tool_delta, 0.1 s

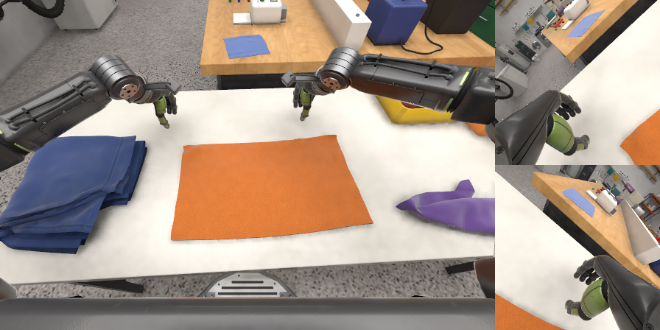R 165 440 514, 0 100 0, -12 0 99, 45, tips 15 17 124, 21 77 126, 4 78 125, -12 77 122, -27 79 109. L -235 437 478, 0 100 0, -7 0 -100, 45, tips 15 -17 124, 21 -76 125, 4 -77 125, -13 -77 122, -27 -79 110. Base. Head 0 55. Camera 512, 0 82 57, 100 0 0

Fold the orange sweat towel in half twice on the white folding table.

R489494493499500485495t500505500i500497500m500498500r500500500l500500500 L535526488500500514495t500495500i500503500m500502500r500501500l500500500 B500500500
